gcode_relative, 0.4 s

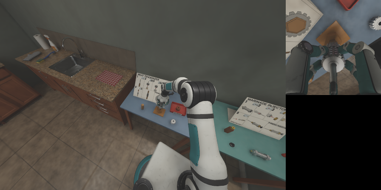R 550 351 166, 0 0 -100, -100 -3 0, 47, tips 0 -30 145, 29 -10 145, 18 26 146, -18 26 146, -30 -10 146. Base. Camera 6 230 982, 52 33 -79, 54 -84 0

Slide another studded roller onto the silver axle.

G91 G1 X1.8 Y2.0 Z55.3 A0.0 B0.0 C0.0 S76.2
M100 (thumb) 0.0 -16.6 2.3
M100 (index) 15.2 -4.4 2.0
M100 (middle) 10.3 12.8 1.2
M100 (ring) -10.4 12.7 1.2
M100 (little) -15.2 -4.4 1.1
